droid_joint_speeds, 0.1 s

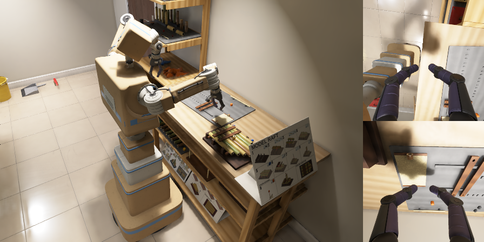R joints 106 12 -113 74 -65 3 59, 541 -160 99, 31 2 -95, -9 100 0, 25, tips 0 -21 146, 0 21 147. L joints 139 38 -122 127 -73 30 1, 310 291 189, -4 7 -100, 99 16 -3, 20, tips 0 19 146, 0 -18 146. Torso joints 457. Base. Camera -390 -1187 1010, 42 68 -60, 85 -53 1

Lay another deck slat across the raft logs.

[-0.01, -0.04, 0.00, -0.06, 0.00, 0.02, -0.02, 0.80, 0.000, 0.000, 0.000, 0.000, 0.000, 0.000, 0.00, 0.00, 0.00, 0.00, 0.00, 0.00, 0.00, 0.84, 0.000, 0.000, 0.000, 0.000, 0.000, 0.000, 0.000, 0.000, 0.000, 0.00]
